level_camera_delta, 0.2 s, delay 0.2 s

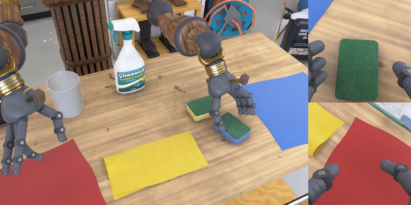R -239 546 430, 44 82 -37, -47 -15 -87, 54, tips 0 -37 145, 23 103 129, 0 35 147, -23 103 129. L 238 645 611, 37 80 -47, -79 0 -62, 90, tips 0 55 145, 23 -53 147, 0 -53 146, -23 -53 147. Camera 706, 0 69 72, 100 0 0

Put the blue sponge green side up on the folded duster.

R500500500500500500501t500500500i500500500m500500500r500500500 L499525504500500500499t500500500i500500500m500500500r500500500
